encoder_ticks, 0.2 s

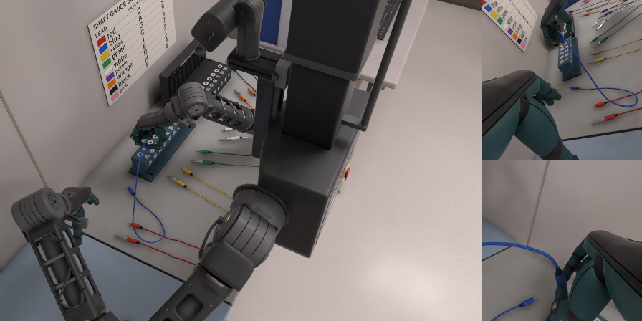R joints 25 18 -34 127 21 -87 38, 478 -16 178, 10 29 -95, 95 25 17, 2, tips 17 34 106, 18 58 108, 7 44 63, -10 42 56. L joints 26 60 -9 116 95 -89 -33, 444 287 226, 0 0 -100, -34 94 0, 96, tips 15 12 123, 21 -106 124, 4 -106 125, -13 -107 122. Torso joints 380. Base. Camera -126 666 1148, 26 -60 -76, -90 -43 3
2337,2252,1656,3498,2282,1059,2485,2,17,34,106,18,58,108,7,44,63,-10,42,56,2348,2730,1948,3374,3126,1038,1673,96,15,12,123,21,-106,124,4,-106,125,-13,-107,122,380,0,0,2048

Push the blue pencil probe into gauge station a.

2301,2258,1740,3501,2347,1072,2514,0,18,41,103,19,50,104,7,45,63,-10,42,56,2349,2730,1947,3373,3125,1038,1674,96,15,12,123,21,-106,124,4,-106,125,-13,-107,122,380,0,0,2048
